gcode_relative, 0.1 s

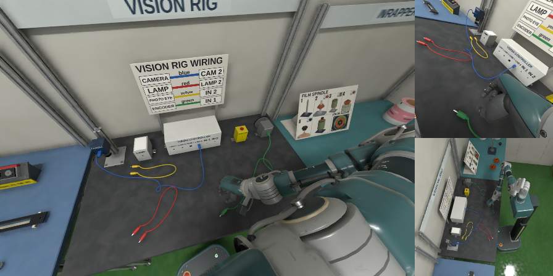R 276 -201 70, -5 21 -98, 95 30 2, 10, tips 15 29 125, 15 65 125, 6 43 74, -10 40 66, -22 39 60. Base. Camera 119 -41 713, 57 -30 -77, -47 -88 0

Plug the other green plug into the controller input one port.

G91 G1 X-0.1 Y0.9 Z0.2 A0.6 B0.3 C-1.0 S10.2
